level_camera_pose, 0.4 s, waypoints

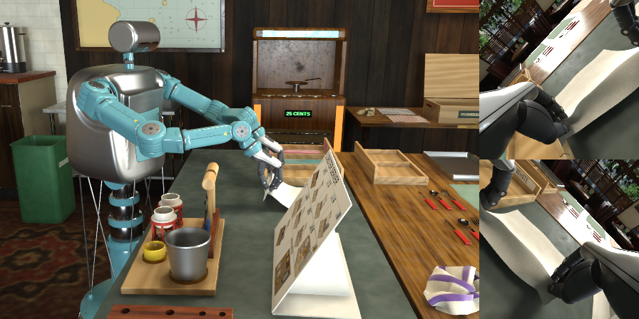R 105 521 1433, -1 100 0, 100 1 -3, 0, tips 16 38 124, 21 52 125, 5 53 124. L 128 523 1626, 0 100 0, -99 0 13, 0, tips 16 -41 122, 21 -56 125, 4 -56 124. Base. Camera 601, 0 28 96, 100 -1 0
R526630608499600500600501497000t500500500i500500500m500500500 L532631656500600500401500513000t500500500i500500500m500500500 B500500500

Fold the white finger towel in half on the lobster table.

R526629608500600501600500497000t501514495i500491497m500497499 L532629656500600501401500513000t500490496i499508497m500503499
